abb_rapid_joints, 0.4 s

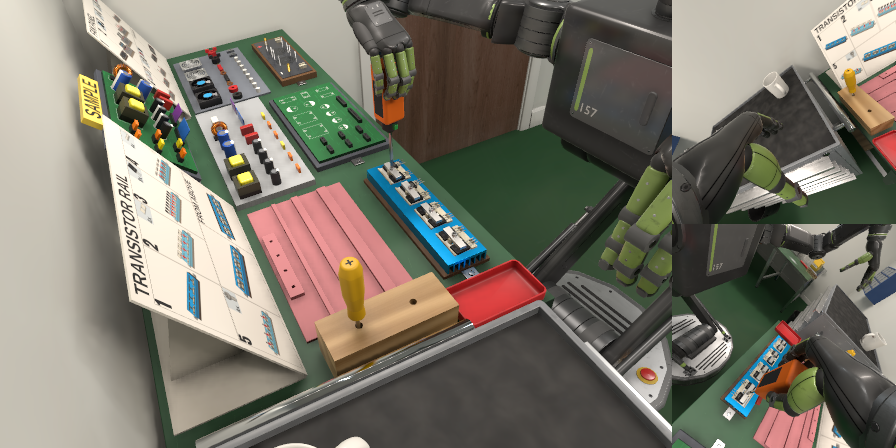R joints 101 63 -69 100 130 -94 -44, 379 -235 1021, 0 1 -100, -8 100 1, 37, tips 19 18 125, 21 71 126, 3 70 125, -13 69 121, -27 66 109. L joints 102 50 -46 98 76 -115 38, 458 288 1124, 0 0 -100, -100 0 0, 96, tips 15 12 123, 21 -106 124, 4 -106 125, -13 -107 122, -28 -104 102. Torso joints 276. Base. Camera 814 425 1431, -30 -67 -68, -87 49 -10
T_ROB_R: MoveAbsJ [100.5,62.9,-68.6,100.5,130.4,-93.7,-44.3], vmax, fine, tool0;
T_ROB_R: g_MoveTo 37.3;
T_ROB_R: Set_thumb [19.3,18.1,124.7];
T_ROB_R: Set_index [20.7,70.6,125.5];
T_ROB_R: Set_middle [3.4,70.1,125.2];
T_ROB_R: Set_ring [-13.3,69.4,121.2];
T_ROB_R: Set_little [-27.4,66.0,109.4];
T_ROB_L: MoveAbsJ [101.9,50.2,-46.4,97.7,76.2,-114.9,38.4], vmax, fine, tool0;
T_ROB_L: g_MoveTo 96.0;
T_ROB_L: Set_thumb [15.0,12.0,123.1];
T_ROB_L: Set_index [21.1,-105.6,124.2];
T_ROB_L: Set_middle [4.0,-106.2,125.3];
T_ROB_L: Set_ring [-12.6,-106.9,121.5];
T_ROB_L: Set_little [-28.1,-104.4,102.2];
Set_torso [275.5];
Set_base [0.0,0.0,0.0];

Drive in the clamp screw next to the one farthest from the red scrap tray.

T_ROB_R: MoveAbsJ [100.8,62.5,-68.4,99.8,130.4,-94.2,-44.2], vmax, fine, tool0;
T_ROB_R: g_MoveTo 20.9;
T_ROB_R: Set_thumb [19.7,61.6,107.7];
T_ROB_R: Set_index [20.5,46.4,117.5];
T_ROB_R: Set_middle [4.5,56.2,120.4];
T_ROB_R: Set_ring [-12.3,65.4,120.2];
T_ROB_R: Set_little [-27.4,65.0,109.4];
T_ROB_L: MoveAbsJ [101.9,50.3,-46.4,97.7,76.3,-115.0,38.4], vmax, fine, tool0;
Set_base [0.2,-0.2,0.0];
